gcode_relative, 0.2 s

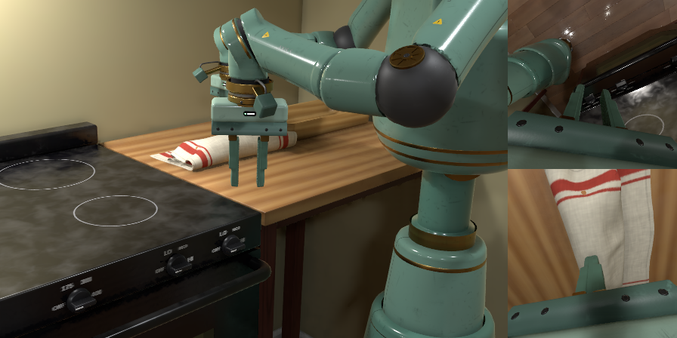R 405 -340 69, 0 -1 -100, 64 -77 1, 0. L 387 209 136, 0 0 -100, 100 0 0, 28. Base. Camera 422 1180 472, -4 -95 -31, -100 4 2

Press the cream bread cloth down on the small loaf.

T1 G91 G1 X-1.6 Y2.2 Z-0.5 A-0.5 B-0.3 C0.1 S1.0
